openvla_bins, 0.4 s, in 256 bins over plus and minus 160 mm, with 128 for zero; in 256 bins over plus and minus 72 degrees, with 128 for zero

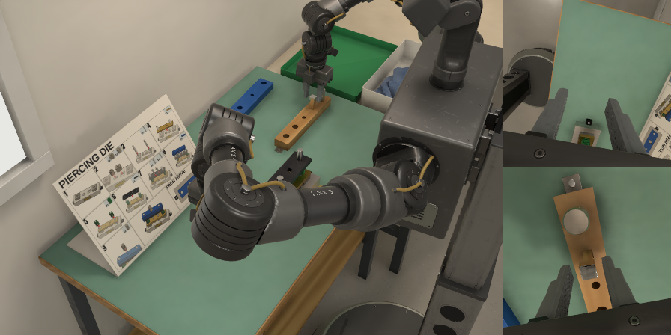R 200 -235 1926, 2 71 70, 83 38 -41, 36. L -69 130 1242, 2 71 70, -83 -38 41, 45. Base. Camera 2119, -2 -71 -70

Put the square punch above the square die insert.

128 128 128 128 128 128 20 128 128 128 128 128 128 105 128 128 128
